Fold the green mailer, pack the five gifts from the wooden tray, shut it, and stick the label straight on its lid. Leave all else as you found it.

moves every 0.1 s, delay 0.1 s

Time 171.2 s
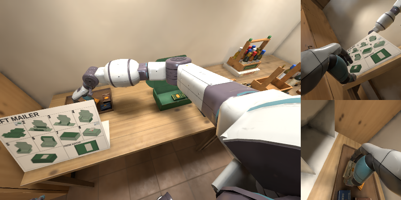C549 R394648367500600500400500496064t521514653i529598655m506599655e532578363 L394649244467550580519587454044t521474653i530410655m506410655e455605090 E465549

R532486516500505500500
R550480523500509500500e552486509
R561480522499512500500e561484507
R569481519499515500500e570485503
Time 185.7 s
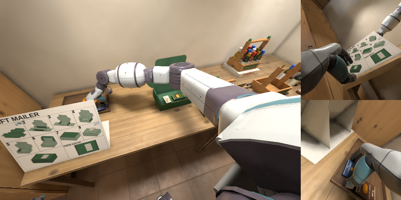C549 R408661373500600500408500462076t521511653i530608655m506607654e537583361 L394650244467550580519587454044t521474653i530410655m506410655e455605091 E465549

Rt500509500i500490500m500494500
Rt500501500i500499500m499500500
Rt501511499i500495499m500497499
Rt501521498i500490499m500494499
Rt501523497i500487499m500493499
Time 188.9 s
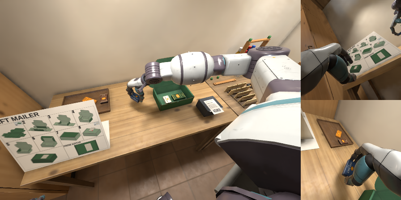C549 R485635376499600500429499570064t522516653i530601654m506601654e621558346 L394650244467550580519587454044t521474653i530410655m506410655e455605091 E465549

R576502522500525499500
R575503527499523498500
R573505528499521498500
R561516526500518499500
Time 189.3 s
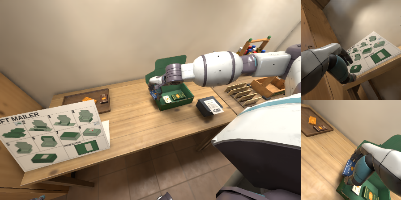C549 R516635384499600500457500590064t522516653i530601654m506601654e638548332 L394650244467550580519587454044t521474653i530410655m506410655e455605091 E465549

R545528522500513499500
R524539515500507499500
R508541510
R500536504
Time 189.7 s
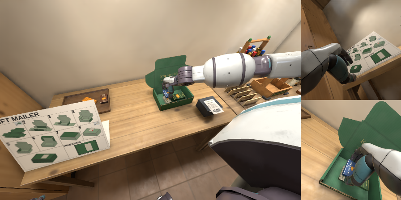C549 R532647392500600500471500596064t522516653i530601654m506601654e639548330 L394650244467550580519587454044t521474653i530410655m506410655e455605091 E465549

R498526501t500524497
R500513499
R500505499
hold
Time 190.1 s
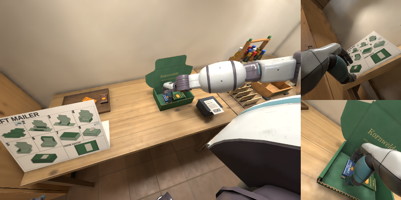C549 R532656392500600500471500596064t521516653i530601654m506601654e638551331 L394650244467550580519587454044t521474653i530410655m506410655e455605090 E465549

hold
hold
R500501500t500514499i500492500m500495500
Rt500501500i500499500m500499500
Rt500499500i500501500m500501500
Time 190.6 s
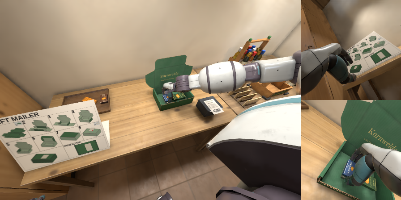C549 R532656392500600500471500596065t521516653i530601654m506601654e638551332 L394650244467550580519587454044t521474653i530410655m506410655e455605090 E465549

R500499500
R500489500i500501500m500501500
R499476499t500499500i500501500m500501500
R497458495t500496500i500504500m500505500
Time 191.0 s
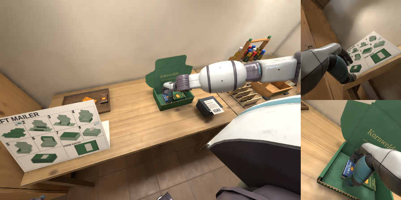C549 R531652392500600500471500596069t521514653i530603655m506603655e639550330 L394650244467550580519587454044t521474653i530410655m506410655e455605090 E465549

R491451489t500492500i500508500m500508500
R470460482t501493500
R447478477i500503500m500503500e474516526
R433492475
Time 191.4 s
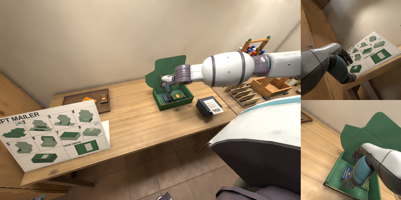C549 R523637388499600500471499596083t521507653i530610655m506610655e639547330 L393650244467550580519587454044t521474653i530410655m506410655e455605091 E465549

R430495477
R429498479
R428498484e437532538
R427499493e432528536
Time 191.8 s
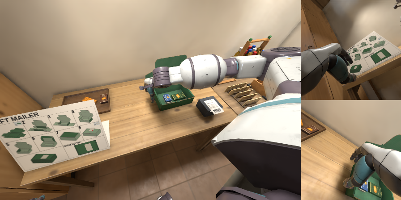C549 R492635378500600500472500596084t521506653i530610655m506610655e614562349 L394650244467550580519587454044t521474653i530410655m506410655e455605091 E465549

R427501502e430524531
R428504512500499500500e430523526
R429503519e432518521
R432505524e433515516
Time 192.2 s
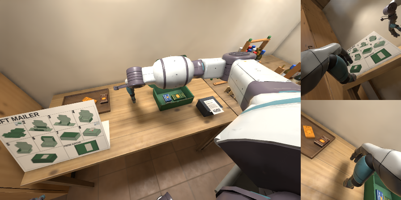C549 R463636381500600499471501596084t521506653i530610655m506610655e586571360 L394650244467550580519587454044t521474653i530410655m506410655e455605090 E465549

R432503527e434511512
R432506527e434510509
R432509525e434510505
R432513519501499501500e434511500
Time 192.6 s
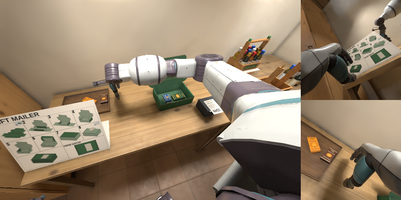C549 R435639392501600499471501596084t521506653i530610655m506610655e558575365 L394650244467550580519587454044t521474653i530410655m506410655e455605091 E465549

R435517513e436512496
R446520505e446512493
R460518501502500501500e460511493
R478510500
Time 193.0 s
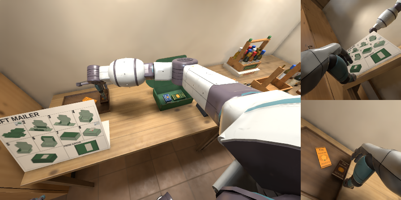C549 R412646395501600499470501595084t521506653i530610655m506610655e536580363 L394650244467550580519587454044t521474653i530410655m506410655e456605091 E465549

hold
hold
hold
R501502500
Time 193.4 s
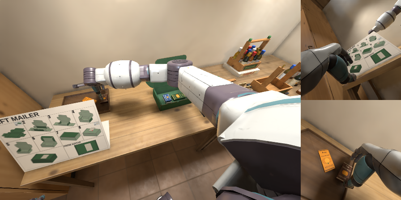C549 R410647395500600500470500595084t521506653i530610655m506610655e534580362 L394649244467550580519587454044t521474653i530410655m506410655e455605090 E465549

hold
hold
R500501500
hold
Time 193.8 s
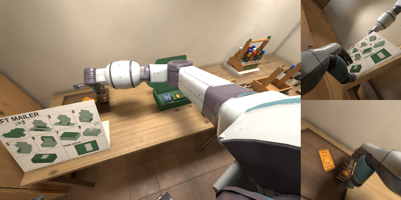C549 R410647395500600500470500595084t521506653i530610655m506610655e534581362 L394650244467550580519587454044t521474653i530410655m506410655e455605090 E465549

hold
hold
R497514500500501500500t500498500i500502500m500501500
R495528501500502500500t500495500i500505500m500505500
R496536500500502500500t500492500i500508500m500508500e490515492
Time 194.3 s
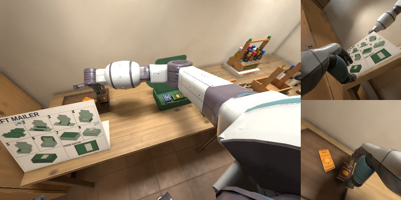C549 R410650395500600500471500596086t521505653i530611655m506611655e532584361 L394650244467550580519587454044t521474653i530410655m506410655e455605091 E465549

R498529501t500492500i500508500m500508500e494510495
R500517500
R501507500500500500500
R500499500m500501500
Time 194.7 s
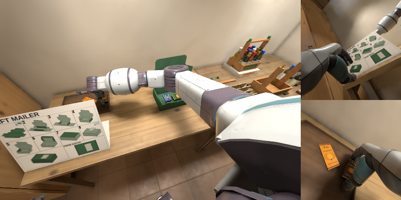C549 R409661395500600500472500596104t521496653i530620655m506620654e531586359 L394650244467550580519587454044t521474653i530410655m506410655e455605090 E465549

hold
hold
hold
hold
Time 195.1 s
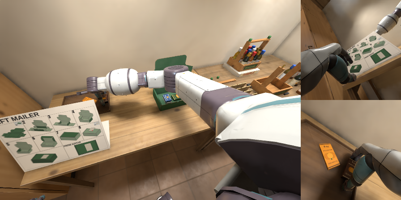C549 R409660395500600500472500596104t521496653i530620655m506620654e531586359 L394650244467550580519587454044t521474653i530410655m506410655e455605090 E465549

R500498500
hold
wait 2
Rt500502500i500498500m500498500
Rt500505500i500495500m500495500
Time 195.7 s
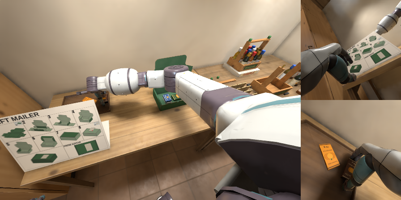C549 R409660395500600500472500596103t521496653i530620655m506620654e531586359 L394650244467550580519587454044t521474653i530410655m506410655e455605090 E465549

Rt500508500i500492500m500492500
Rt500510500i500491500m500490500
Rt500510500i500490500m500489500
Rt500501500i500499500m500499500
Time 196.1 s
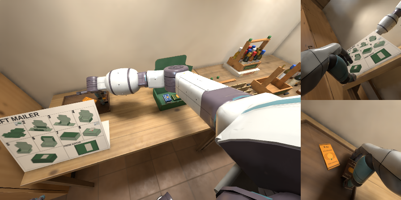C549 R409660395500600500472500596082t522506653i530609655m506609654e531586359 L394650244467550580519587454044t521474653i530410655m506410655e455605090 E465549

Rt500505500i500498500m501500500
Rt500515500i500492500m500497499
Rt501524499i500485500m500493499
hold
Rt501524498i499483499m500490499
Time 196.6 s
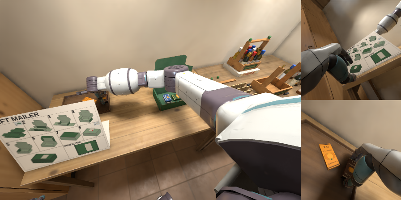C549 R409660395500600500472500596079t521509653i530608655m506609654e531586359 L394650244467550580519587454044t521474653i530410655m506410655e455605090 E465549

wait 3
R500498500
R500490500
R500480500
R500470501
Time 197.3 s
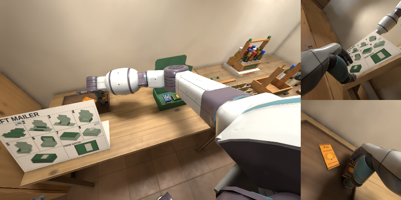C549 R409658395500600500472500596079t521508653i529608654m506608654e531585360 L394650244467550580519587454044t521474653i530410655m506410655e455605090 E465549

R500468500
R500477500e501488505
hold
hold
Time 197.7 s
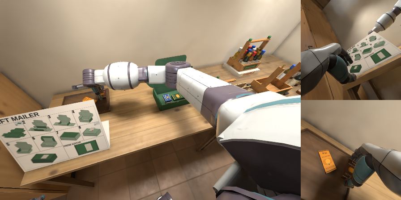C549 R409647395500600500472500596079t521508653i529608654m506608654e532581362 L394650244467550580519587454044t521474653i530410655m506410655e455605091 E465549

hold
hold
R516490501
R533481501
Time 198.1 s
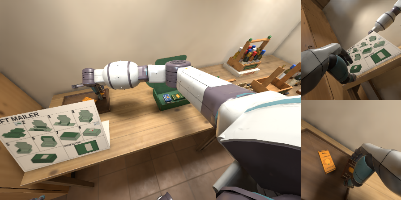C549 R409648395500600500472500596079t521508653i529608654m506608654e532581362 L394649244467550580519587454044t521474653i530410655m506410655e455605090 E465549

R553475499e553487509
R564477492e563486507
R570483484e569488503
R570490477e569491498
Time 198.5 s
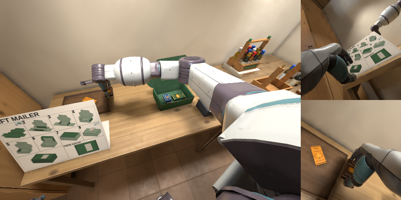C549 R427639394500600501472499596079t521508653i529608654m506608654e551577364 L394650244467550580519587454044t521474653i530410655m506410655e455605090 E465549

R570494473e569491493
R570494473e568487490
R571494474
R573496477
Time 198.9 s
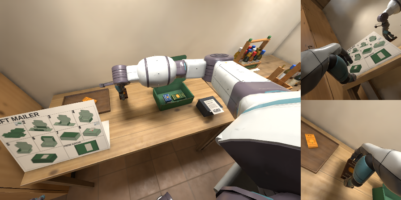C549 R459635383499600501472498596079t521508653i529608654m506608654e586571360 L394650244467550580519587454044t521474653i530410655m506410655e455605090 E465549

R574496484
R574498492e571473472
R575499501e570468467
R574500509e567466463
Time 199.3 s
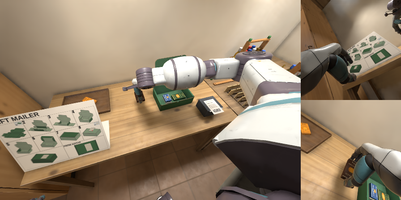C549 R488634377499600501472499596079t521508653i529608654m506608654e614562349 L394650244467550580519587454044t521474653i530410655m506410655e455605091 E465549

R574501516e561466460
R572501522
R571501525
R571501526
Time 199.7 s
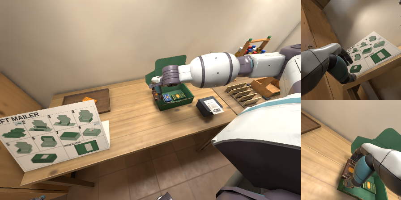C549 R518634384500600500472500596079t521508653i529608654m506608654e637548332 L394650244467550580519587454044t521474653i530410655m506410655e455605090 E465549

R571501525
R568503524
R555515522
R539529518
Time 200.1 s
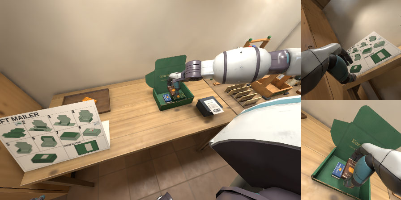C549 R546636394500600500472500596079t521508653i529608654m506608654e649537318 L394650244467550580519587454044t521474653i530410655m506410655e455605091 E465549

R519538512
R505538508
R499531503
R499522501
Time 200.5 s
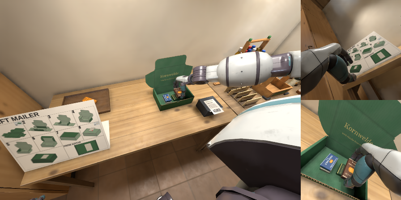C549 R553650398500600499472501596079t521508653i529608654m506608654e647540321 L394650244467550580519587454044t521474653i530410655m506410655e455605090 E465549

R500511499
hold
hold
hold
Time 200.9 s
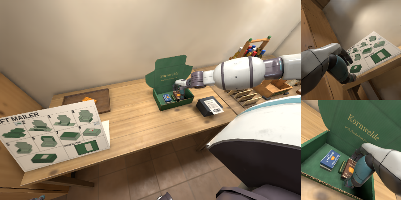C549 R553654398500600500472500596079t521508653i529608654m506608654e646541322 L394650244467550580519587454044t521474653i530410655m506410655e455605091 E465549

R499501500t501519499i500488500m500493500
R499502500t500506500i500496500m500498500
Rt500499500i500501500m500501500
R500498500
R501487500i500501500m500501500
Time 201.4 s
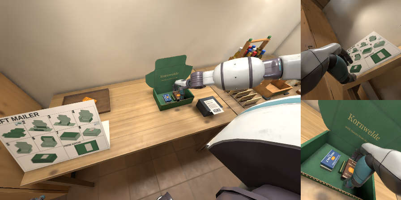C549 R553655398500600500472500596083t521506653i529609654m506609654e646541322 L394650244467550580519587454044t521474653i530410655m506410655e455605090 E465549

R499473498t500499500i500501500m500501500
R492458493500499500500t500498500i500503500m500503500
R480452486500497500500t500493500i500507500m500506500
R457465479500495500500t500493500i500507500m500507500
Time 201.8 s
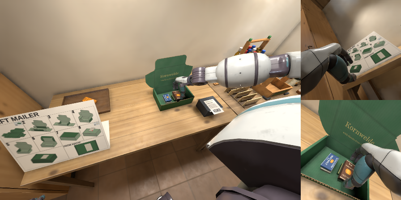C549 R552645397500600500472500596085t521505653i530611654m506611654e648538319 L394650244467550580519587454044t521474653i530410655m506410655e455605090 E465549

R437484475499493500500
R425497474499492500500
R424498475500492500500e465532539
R424498474500492500500
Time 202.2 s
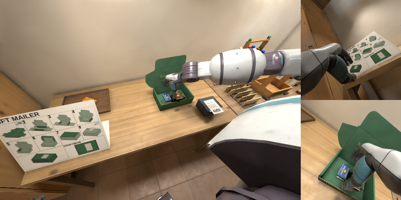C549 R526636387500600500462500593099t521498653i530617654m505618654e640547330 L394650244467550580519587454044t521474653i530410655m506410655e455605090 E465549

R421496473500491500500
R418497475500489500500
R422499484500489500500
R421499492500487500500e438527536
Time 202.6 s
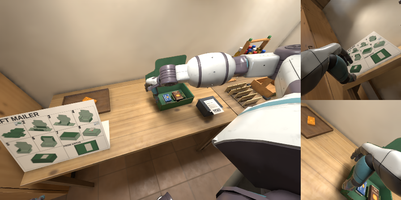C549 R495635377500600500451500587099t521498653i530617654m506618654e619560347 L394649244467550580519587454044t521474653i530410655m506410655e455605091 E465549

R421501498500486500500e435522533
R421502505500484501500e435517529
R421503511500483501500e436515525
R422503516500481501500e435511521
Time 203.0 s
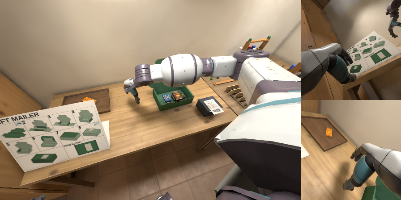C549 R463635378501600499434501575099t521498653i530617654m506618654e592568359 L394650244467550580519587454044t521474653i530410655m506410655e455605091 E465549

R423503518500481501500e434508517
R423505518501482501500e433507513
R423507517501484502500e431507510
R423510515501486502500e429507505
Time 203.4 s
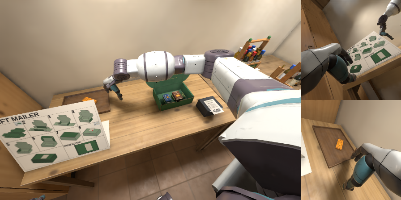C549 R431637384501600499417502556099t521498653i530617654m506618654e563571366 L394650244467550580519587454044t521474653i530410655m506410655e455605091 E465549

R423512513501488502500e427508500
R423515510501490502500e425509494
R426519508501492501500e425510489
R437517506501494501500e436509487
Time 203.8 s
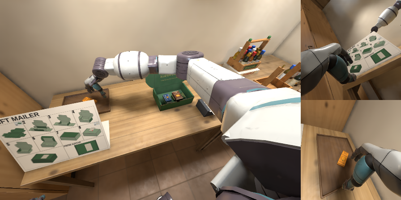C549 R400643389501600499409501541099t521498653i530617654m506618654e532574364 L394650244467550580519587454044t521474653i530410655m506410655e455605091 E465549

R452513505e451507487
R475508504501499502500e474505492
R492503503
hold
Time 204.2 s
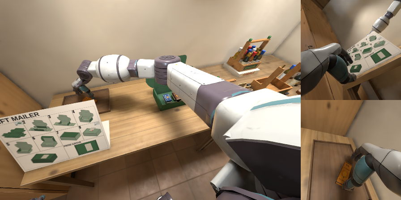C549 R383647390501600499407501536099t521498653i530617654m506618654e518575361 L394650244467550580519587454044t521474653i530410655m506410655e455605091 E465549

hold
hold
hold
hold
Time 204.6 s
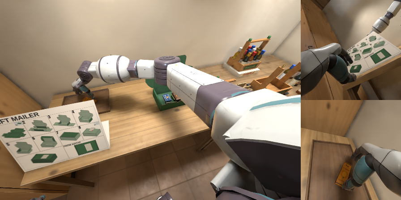C549 R383647391500600500407500537099t521498653i530617654m506618654e519575361 L394650244467550580519587454044t521474653i530410655m506410655e455605091 E465549

R500501501
hold
hold
hold
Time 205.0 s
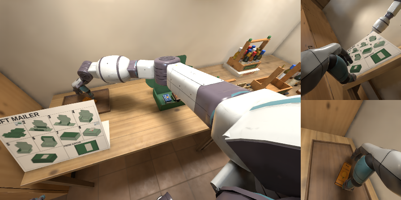C549 R383647391500600500407500537099t521498653i530617654m506618654e518576361 L394650244467550580519587454044t521474653i530410655m506410655e455605091 E465549

R501515497500500501500t500499500i500501500m500501500
R501529495501500502500t500495500i500505500m500505500
R502538495t500492500i500507500m500508500
R500530499t500491499i500506500m500510500
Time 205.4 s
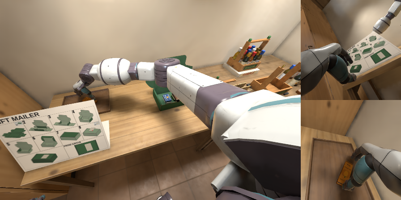C549 R383655390498600500407498537106t521494653i530621654m505621654e519581359 L394650244467550580519587454044t521474653i530410655m506410655e455605091 E465549

R500518500t501494499i500504500m500508500
Ri500505499
hold
Rt500499500
